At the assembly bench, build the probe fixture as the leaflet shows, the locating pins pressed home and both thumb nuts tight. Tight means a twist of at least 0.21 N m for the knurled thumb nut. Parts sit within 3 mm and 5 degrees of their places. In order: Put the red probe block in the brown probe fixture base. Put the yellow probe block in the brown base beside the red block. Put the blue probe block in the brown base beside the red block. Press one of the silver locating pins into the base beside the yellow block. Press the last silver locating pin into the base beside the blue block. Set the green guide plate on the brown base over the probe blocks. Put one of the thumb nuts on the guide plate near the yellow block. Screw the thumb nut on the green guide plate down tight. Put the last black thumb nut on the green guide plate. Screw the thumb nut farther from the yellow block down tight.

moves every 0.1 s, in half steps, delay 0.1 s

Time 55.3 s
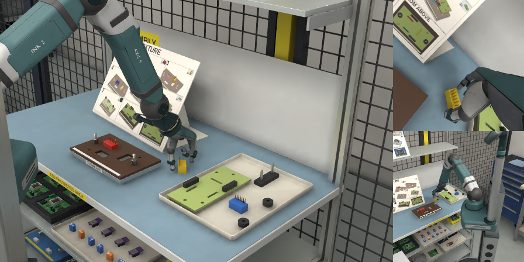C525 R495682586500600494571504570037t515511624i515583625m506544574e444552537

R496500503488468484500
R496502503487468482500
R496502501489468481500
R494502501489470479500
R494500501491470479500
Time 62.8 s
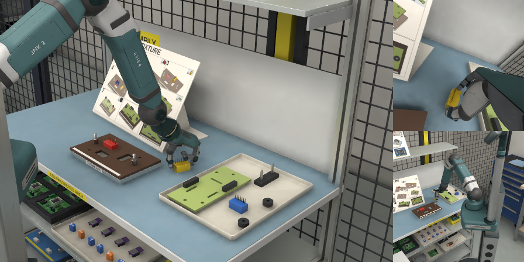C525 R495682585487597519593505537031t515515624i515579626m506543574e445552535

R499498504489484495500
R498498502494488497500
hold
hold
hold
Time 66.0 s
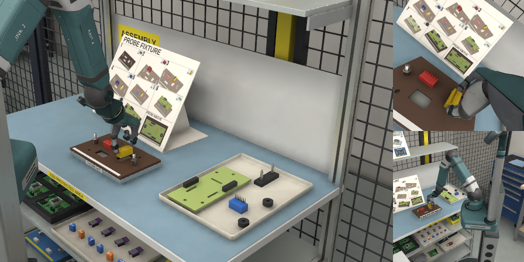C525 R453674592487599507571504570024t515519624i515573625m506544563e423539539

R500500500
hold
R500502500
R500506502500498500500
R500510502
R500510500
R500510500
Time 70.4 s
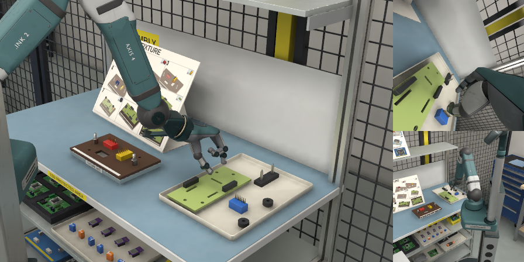C525 R519661543537592487571481568020t515522624i516571626m506543574e444538513

R572518452474498528500
R555530462481498523500
R530538480
R507532493496500503500
R498516498
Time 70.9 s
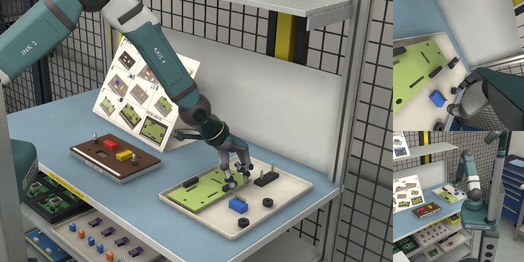C525 R532668534520594472572505569020t515522624i516571626m506543574e452544510

hold
R500500498500500500500
R500500500
hold
R500508502
R500522502
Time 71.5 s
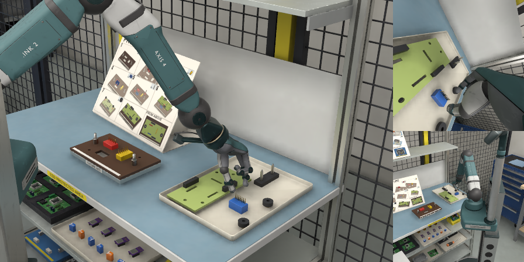C525 R532669534520594471572506570020t515522624i516571626m506543574e453546510

R500538502t500503499i500497499
R498552500t500504499i500495499m500500498
R498552500t500502500i500498500m500500499
R500538500t500502500i500498500m500500498
R500522500m500500498
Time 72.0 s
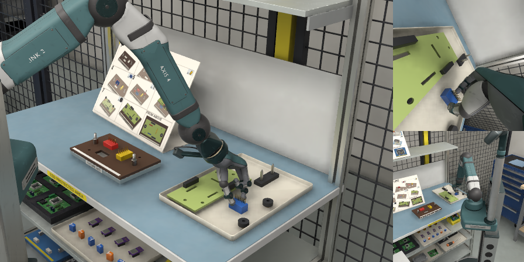C525 R532680534520594471572506570015t515525624i516568625m506543573e458553512

Rt500500501m500500501
Rt500501500i500498500m500501500
Rm500500502
Rt500503500i500497500m500500499
Rt500504500i500496500m500500502
hold
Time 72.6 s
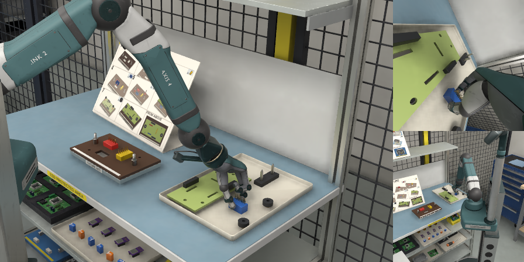C525 R532681534520594471572506570012t515528624i516565625m506543573e459554512

Rt500501500i500499500m500500501
Rt500502499i500498499m500500498
Rt500504499i500496499m500500497
Rm500500497
R500502500m500500497
R500502502500498498500
R498502502497492494500
R496504501492484489500
R496504501488478484500
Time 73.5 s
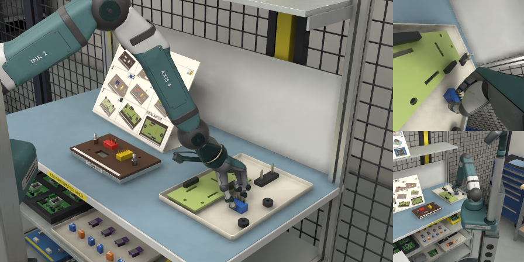C525 R532681534523593471570505571011t515528624i515564625m507544570e459554512

R494504501485474480500
R494504501483474478500
R494506499483474476500
R494506499482476474500
R494504501485480476500
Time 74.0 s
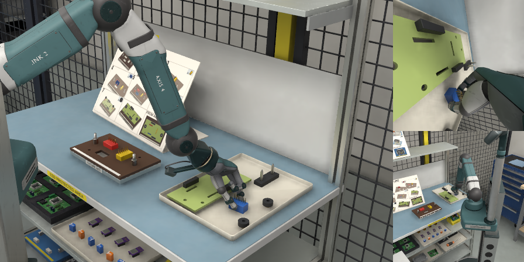C525 R531682534545583466554504584010t515529624i515564625m507544570e459555514

R496504501489484481500
R498502500492490487500t500502500i500498500
Rt500501500i500499500
Rt500498500i500502500
Rt500496500i500504500
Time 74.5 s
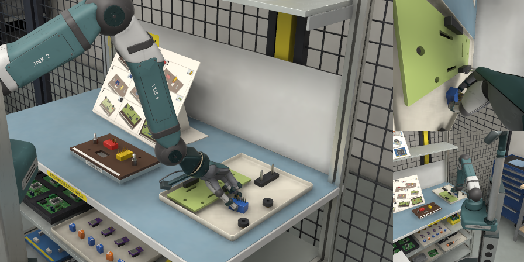C525 R531682534561572466544505590011t515528624i515565626m507544569e460557515

Rt500496500i500504500
Ri500504500m500500501
Rm500500502
hold
Rm500500502
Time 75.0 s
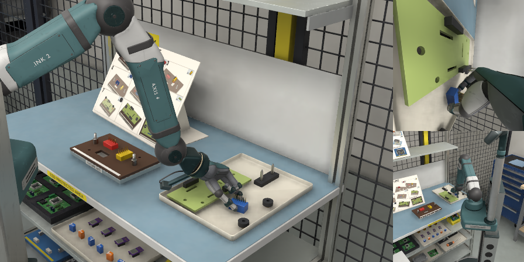C525 R531682534561572466544505589018t515524624i515570626m507543571e460557515

Rm500500502
R500500500503502504500t500488500i500511500m500500502
R502498500505508509500t500487500i500512500m500500502
R504496499510514515500
R504494499513518520500
R506494499515522524500
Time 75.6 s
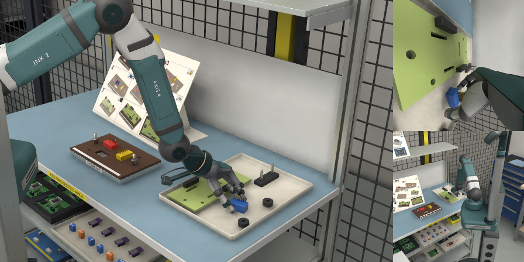C525 R531682534550580466551504586036t515512624i515582626m507543574e459556514

R506494499517524524500
R506496499517526524500
R504496499517526522500
R506496499517528520500
R504498499517528518500
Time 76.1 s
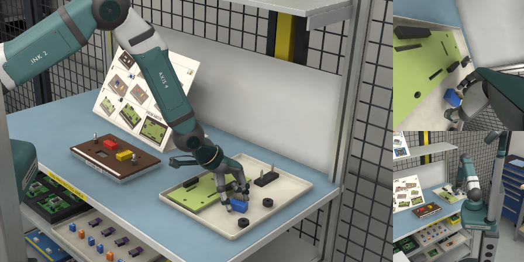C525 R532681534528591470567504574037t515511624i515582626m507543574e459554513

R506498499518528516500
R504498497518530516500
R504498497518530514500
R504498497518530514500
R504500497518530512500
